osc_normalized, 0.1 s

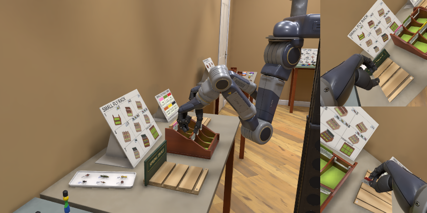R 499 -131 174, 13 0 -99, 99 2 13, 0, tips 15 40 124, 24 52 125, 6 53 125, -10 41 57, -21 41 52. L 376 393 219, 0 0 -100, -97 24 0, 24, tips 15 -27 124, 23 -66 126, 7 -66 125, -10 -40 66, -22 -39 59. Base. Camera 112 1344 576, 37 -89 -26, -93 -38 0

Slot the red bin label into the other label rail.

[0.026, 0.134, 0.041, 0.003, -0.015, -0.003, 1.00, 0.000, 0.000, 0.000, 0.000, 0.000, 0.000, 0.000, 0.000, 0.000, 0.000, 0.000, 0.000, 0.000, 0.000, 0.000, 0.000, 0.000, 0.000, 0.000, 0.000, 0.000, 0.50, 0.000, 0.000, 0.000, 0.000, 0.000, 0.000, 0.000, 0.000, 0.000, 0.000, 0.000, 0.000, 0.000, 0.000, 0.000, 0.000, 0.000, 0.000]
